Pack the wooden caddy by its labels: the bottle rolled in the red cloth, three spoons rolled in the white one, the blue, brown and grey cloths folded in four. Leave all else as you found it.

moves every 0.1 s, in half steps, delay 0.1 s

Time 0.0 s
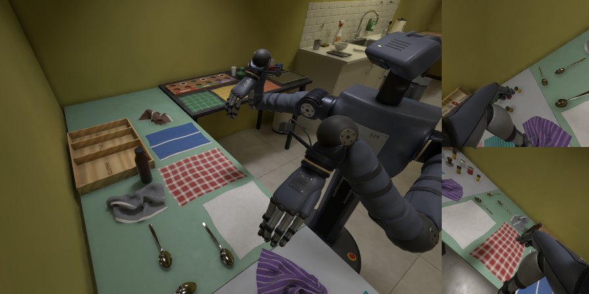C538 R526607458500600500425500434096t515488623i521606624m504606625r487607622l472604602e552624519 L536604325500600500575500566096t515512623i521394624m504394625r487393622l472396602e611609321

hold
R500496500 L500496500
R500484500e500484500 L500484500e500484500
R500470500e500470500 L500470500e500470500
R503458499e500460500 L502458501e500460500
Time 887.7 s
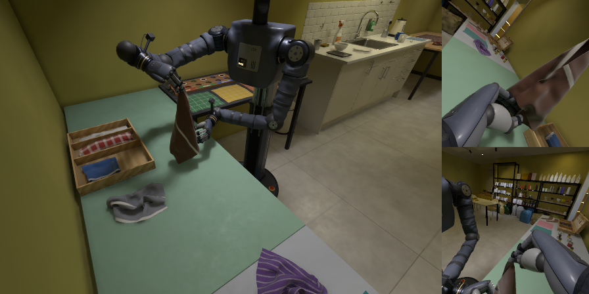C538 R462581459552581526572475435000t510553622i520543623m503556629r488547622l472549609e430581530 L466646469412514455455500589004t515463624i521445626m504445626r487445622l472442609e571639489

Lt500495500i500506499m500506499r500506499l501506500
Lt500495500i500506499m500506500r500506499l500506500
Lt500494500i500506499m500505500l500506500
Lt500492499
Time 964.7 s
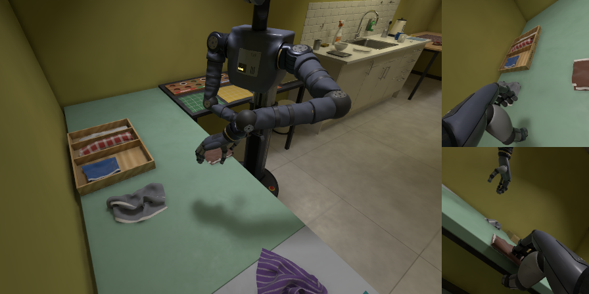C538 R510678484437567460446426461028t517515625i521558626m504557626r488556622l468590609e488645555 L494634411493600495598506479060t515491624i521416625m504415625r488415622l473413609e599579418

Rt501512499
hold
hold
hold
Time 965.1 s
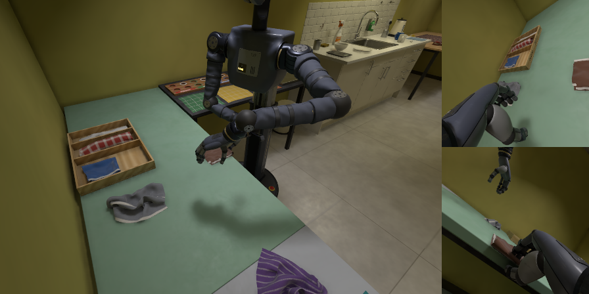C538 R510678484437567460446426461016t518526624i521558626m504557626r488556622l468590609e488645555 L494634410493600495598506479060t515491624i521416625m504415625r488415622l473413609e599579418

R500502500500500500500
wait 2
R501502503
R503502504e507502513
R504502502e511504517
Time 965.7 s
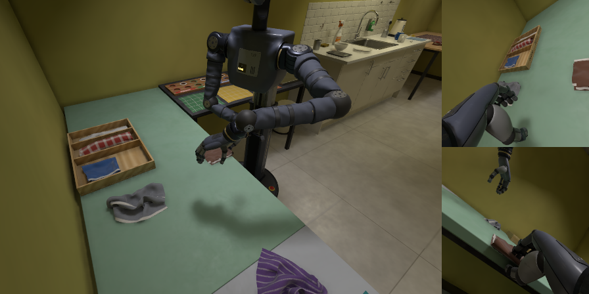C538 R510678484437567460446425461016t518526624i521558626m504557626r488556622l468590609e488645556 L494634410493600495598506479060t515491624i521416625m504415625r488415622l473413609e599579418

R504504502e510504516
R504504502e510502514
R503504504e509502514
R503504504e504502509
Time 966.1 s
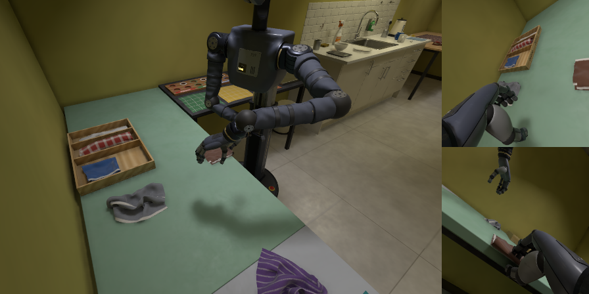C538 R511678485437567460446425461016t518526624i521558626m504558626r488556622l468590609e491646559 L494634411493600495598506479060t515491624i521416625m504415625r488415622l473413609e599579418

Re502502505
hold
hold
Rt500508500
hold
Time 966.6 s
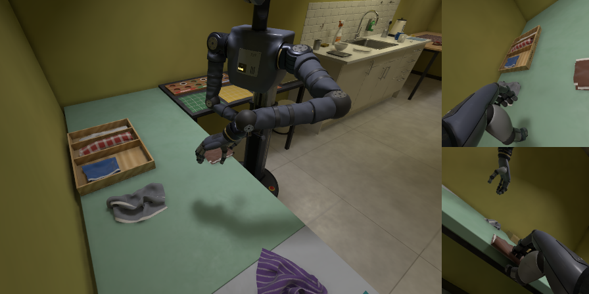C538 R511678485437566460446425461016t518527624i521558626m504558626r488556622l468590609e491646559 L494634411493600495598506479060t515491624i521416625m504415625r488415622l473413609e599579418

Rt501508500
Rt501510499
Rt501509499
Rt501507499
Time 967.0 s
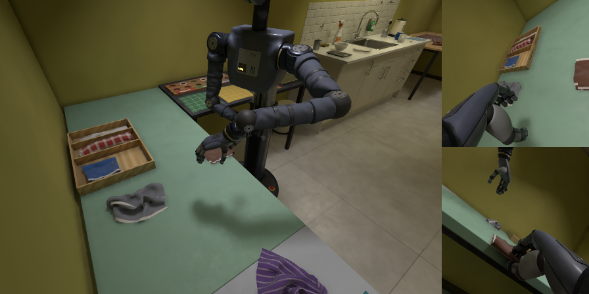C538 R511678485437566460446425461007t519537625i521559626m504558626r488556622l468590609e491646559 L494634411493600495598506479060t515491624i521416625m504415625r488415622l473413609e599579418

hold
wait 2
R500500500t496504500m500498499r500495500l505496500
R500498500l505496500e505502512
R500498500t496504500r500494500l503497500e509502518
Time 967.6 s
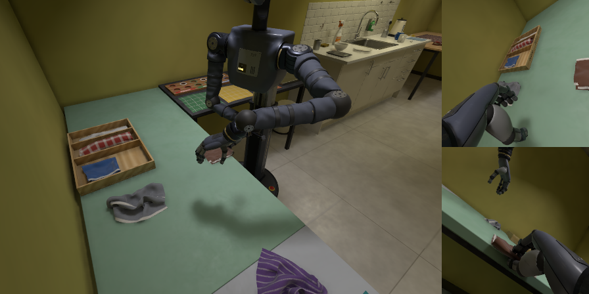C538 R511678485437567460446425461003t517540625i521559626m504558626r487553622l472585610e492646560 L494634410493600495598506479060t515491624i521416625m504415625r488415622l473413609e599579418

R501498503t498506499r500494500l500501499e508502515
R502496501l500503498e507502513
R500496500t500506499r500496499l500506498e507500513
Rt500506497i500494498m501498499r500501499l500508498e504500509
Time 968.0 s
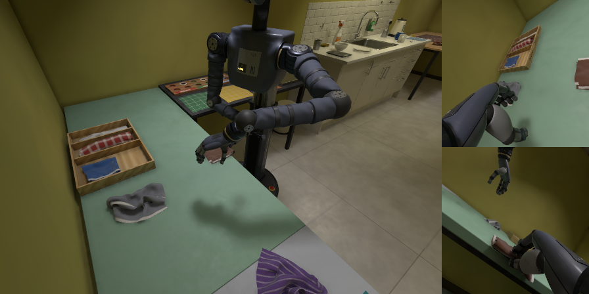C538 R512677485437567460446426461002t515542625i521559626m504558626r487549623l472583611e493647563 L494634410493600495598506479060t515491624i521416625m504415625r488415622l473413609e599579418

Rt501515494i500489496m501495498
Rt502523489i499485494m501493497r500501499l501505499
Rt502524489i499485494m500493497
Rl501500500
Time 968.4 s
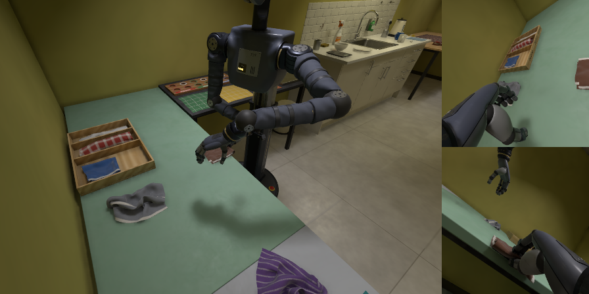C538 R512677485437567460446426461000t516543625i521558626m504557625r487550621l472590609e494647563 L494634410493600495598506479060t515491624i521416625m504415625r488415622l473413609e599579418

Rl501499500
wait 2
R500496500l500499500 L500494500
R500484500e500484500 L500482500e500484500
R500472500l500499500e500468500 L500470500e500470500
R502470501e500464500 L500470500e497468501
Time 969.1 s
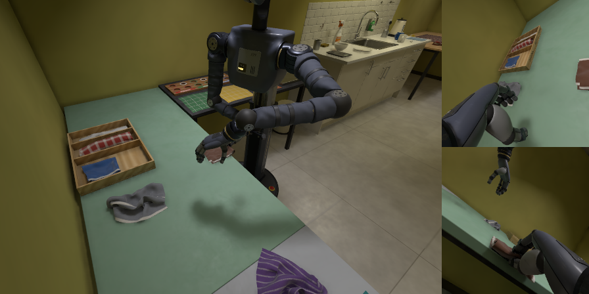C538 R512674485437567460446426461000t516544624i521558626m504556625r487550621l472587609e493643563 L494631410493600495598506479060t515491624i521416625m504415625r488415622l473413609e599575418

R502480501l500499500e500476500 L501482503e498480499
R500492500
L500500500
Rl500499500
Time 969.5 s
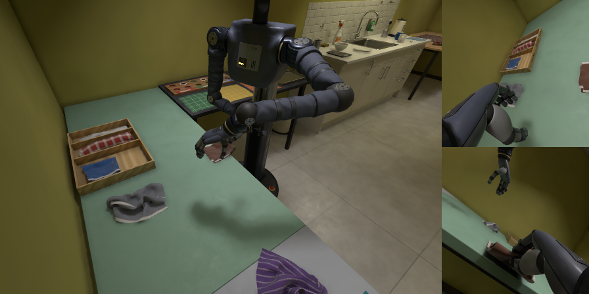C538 R512671485437567460446426461000t516544624i521558626m504556625r487550621l472586609e494640563 L494628411493600495598506479060t515491624i521416625m504415625r488415622l473413609e599573418

hold
L500498500
Rl500499500
R496492498e500500509
R489480494498500504500e502502517
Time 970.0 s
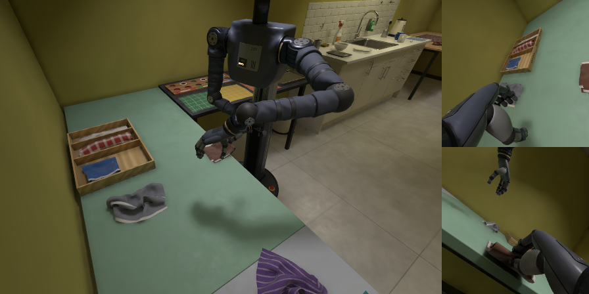C538 R512671485437567460446426461000t516544624i521558626m504556625r487550621l472584609e494640564 L494628410493600495598506479060t515491624i521416625m504415625r488415622l473413609e599573418

R482464491497500505500e502502526
R476452490495500506500e502500530
R471448487495500506500e500500530
R469446486495500506500e490500515
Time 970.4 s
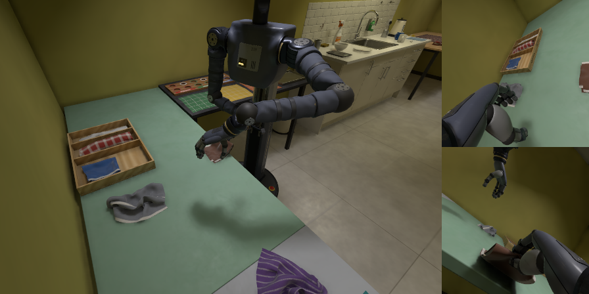C538 R506661482435563458449423463000t516544624i521558626m504556625r487550621l472584609e494641570 L494628411493600495598506479060t515491624i521416625m504415625r488415622l473413609e599573418

R466446487495500506500
R464446486495500506500
R461448489
R458450489495502504500
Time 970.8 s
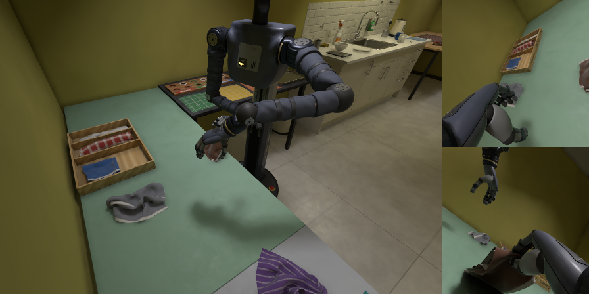C538 R500650480433560456451420465000t516544624i521558626m504556625r487550621l472584609e489640570 L494628410493600495598506479060t515491624i521416625m504415625r488415622l473413609e599573418

R458458489
R456466488
R449470489497500501500
R446474492
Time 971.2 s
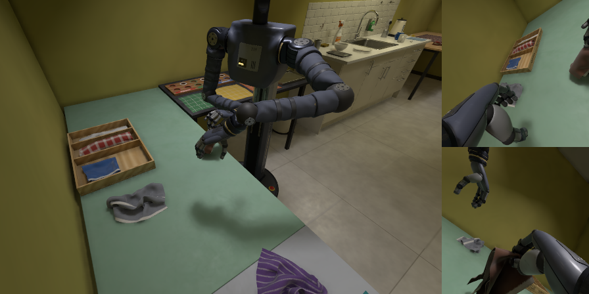C538 R490641477431558456452418467000t516544624i521558626m504556625r487550621l472584609e482639570 L494628410493600495598506479060t515491624i521416625m504415625r488415622l473413609e599573418

R442474495
R441476496l500499500e455486504
R438478497e453484505
R435478495e455484508
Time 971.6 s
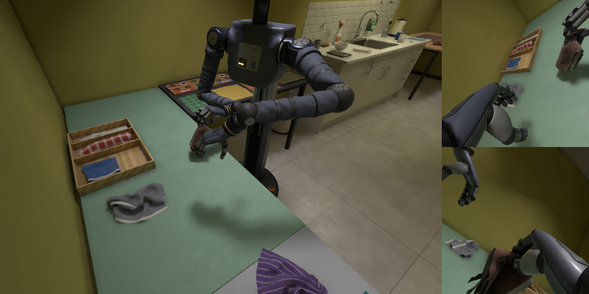C538 R477636476431557455453418468000t516544624i521558626m504556625r487550621l472583609e472636571 L494628411493600495598506479060t515491624i521416625m504415625r488415622l473413609e599573418

R435482495e459484510
R435484495498502499500e460482508
R436486493
R436488493
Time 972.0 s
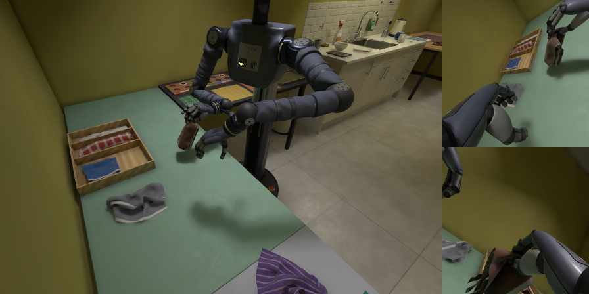C538 R462632475431557455452418469000t516544624i521558626m504556625r487550621l472583609e463632573 L494628410493600495598506479060t515491624i521416625m504415625r488415622l473413609e599573418

R438492493
R439494491
R438496490
R436494489e464478504
